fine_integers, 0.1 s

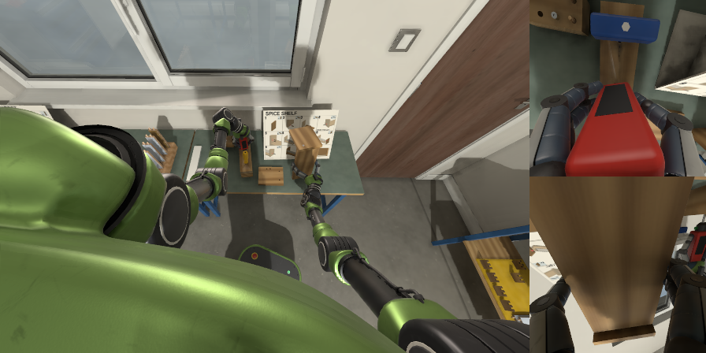R 664 36 130, 74 68 1, -68 74 0, 116, tips 0 -69 146, 12 64 147, -12 64 148. L 639 395 141, 9 4 -100, 48 -88 1, 36, tips 0 26 144, 12 -28 146, -12 -25 146. Base. Camera 94 27 955, 43 19 -88, 40 -92 0
66425,3616,12957,-5772,14791,5844,11566,0,-6867,14585,1152,6405,14734,-1152,6412,14751,63901,39541,14109,-30280,-7707,-1483,3550,0,2569,14378,1151,-2832,14629,-1151,-2549,14587,0,0,0

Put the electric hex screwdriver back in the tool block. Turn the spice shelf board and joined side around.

66231,3566,12744,-5746,14772,5877,10104,0,-2451,14974,1151,2420,14864,-1152,2465,14856,63926,39598,14127,-30282,-7709,-1480,3438,0,2669,14378,1151,-2932,14629,-1151,-2649,14587,-12,-11,-2
